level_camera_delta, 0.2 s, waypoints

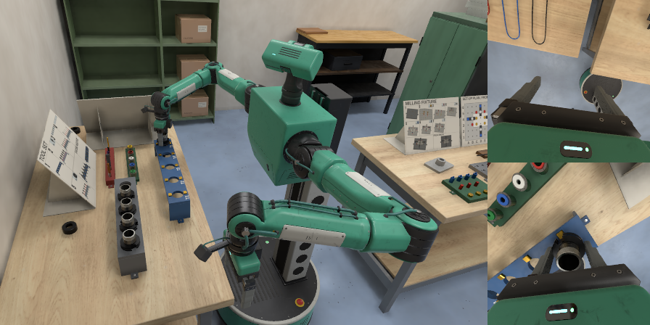R -326 839 1396, 0 100 0, 11 0 99, 62. L 42 653 476, 0 100 0, -34 0 94, 110. Base. Camera 960, 5 56 83, 100 -9 0

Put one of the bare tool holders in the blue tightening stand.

R500506500500500500490 L501500500500500500500 B500500500
